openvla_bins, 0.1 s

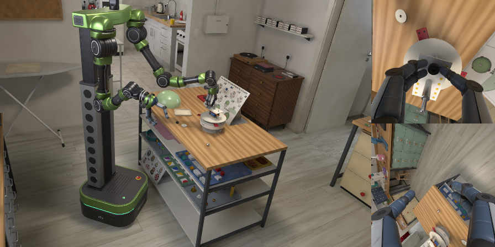R -141 -23 1663, 49 86 12, -80 39 46, 72, tips 0 -45 145, 12 44 147, -12 44 147. L 190 -143 2250, -14 90 41, 67 -21 71, 22, tips 0 21 144, 12 -19 146, -12 -18 146. Base. Camera 1093, 9 -88 -47

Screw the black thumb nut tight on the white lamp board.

128 128 128 128 128 128 147 128 128 128 128 128 128 128 128 128 128 128 128 131 116 121 45 128 128 128 128 128 128 128 128 128 128 128 128
